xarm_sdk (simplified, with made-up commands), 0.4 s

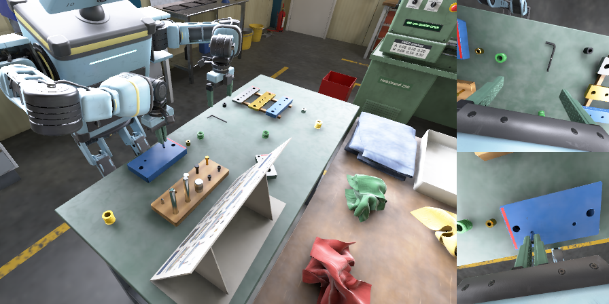R 319 13 71, 0 1 -100, 6 -100 -1, 7. L 372 289 152, 0 0 -100, 0 100 0, 110. Base. Camera 944 -408 660, -44 60 -67, 78 62 4
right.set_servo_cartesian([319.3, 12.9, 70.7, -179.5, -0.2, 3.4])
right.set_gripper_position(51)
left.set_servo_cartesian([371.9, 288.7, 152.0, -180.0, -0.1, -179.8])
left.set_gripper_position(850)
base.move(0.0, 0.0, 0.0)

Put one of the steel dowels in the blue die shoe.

right.set_servo_cartesian([318.5, 13.6, 67.1, -179.2, -0.6, 2.9])
right.set_gripper_position(0)
left.set_servo_cartesian([371.9, 288.8, 151.9, -180.0, -0.1, -179.8])
base.move(-0.1, 0.2, 0.0)
